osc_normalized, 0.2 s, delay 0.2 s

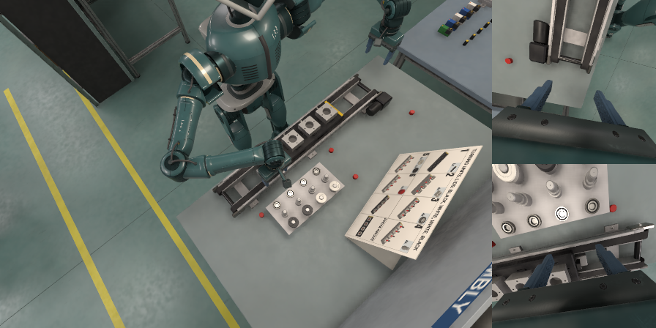R 422 -210 1025, 0 0 -100, 0 -100 0, 80. L 320 430 1071, 0 0 -100, -100 0 0, 80. Base. Camera 682 -409 1943, -37 15 -92, 62 77 -13

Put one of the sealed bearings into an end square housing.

[0.126, -0.112, -0.133, 0.000, 0.000, 0.000, -0.45, 0.000, 0.000, 0.000, 0.000, 0.000, 0.000, -0.45, 0.000, 0.000, 0.000]
